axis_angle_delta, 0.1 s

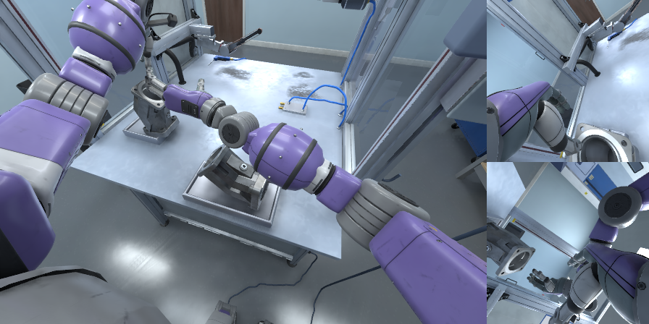R 453 333 298, 80 59 12, -60 78 18, 96, tips 15 -12 123, 21 101 126, 4 106 125, -13 106 121. L 570 530 272, -7 23 -97, -72 -68 -11, 61, tips 15 -9 124, 21 -85 125, 4 -85 125, -13 -86 121. Camera 75 25 530, 60 21 -77, 33 -94 0

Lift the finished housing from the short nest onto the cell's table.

right position: 0.1 2.5 -2.2; rotation: -0.60 -0.80 -0.05 24.5; gripper: 9.6; index: 0.0 0.4 -0.2; ring: 0.0 0.0 0.0
left position: 0.0 0.0 0.0; gripper: 6.1; thumb: 0.0 0.0 0.0; index: 0.0 0.1 0.0; middle: 0.0 0.0 0.0; ring: 0.0 0.0 0.0
